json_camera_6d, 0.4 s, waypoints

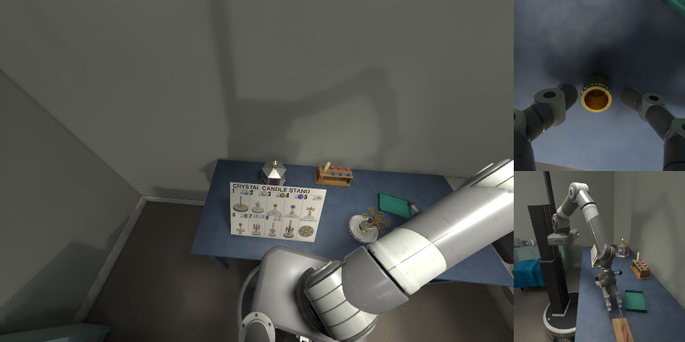R 725 304 846, 0 59 80, 99 -10 8, 45, tips 0 -35 175, 30 124 157, 0 33 178, -30 125 156. Base. Camera 905, 0 -60 -80
{"arm": {"position": [0.725, 0.304, 0.846], "rotation": [-0.125, -0.798, 0.590, 0.992, -0.098, 0.077], "gripper": 0.045, "thumb": [0.000, -0.035, 0.175], "index": [0.030, 0.124, 0.157], "middle": [0.000, 0.033, 0.178], "ring": [-0.030, 0.125, 0.156]}, "base": [0.000, 0.000, 0.000]}

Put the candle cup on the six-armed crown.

{"arm": {"position": [0.725, 0.308, 0.849], "rotation": [-0.125, -0.799, 0.588, 0.992, -0.100, 0.075], "gripper": 0.044, "thumb": [0.000, -0.034, 0.176], "index": [0.030, 0.124, 0.158], "middle": [0.000, 0.030, 0.178], "ring": [-0.030, 0.126, 0.156]}, "base": [0.000, 0.000, 0.000]}
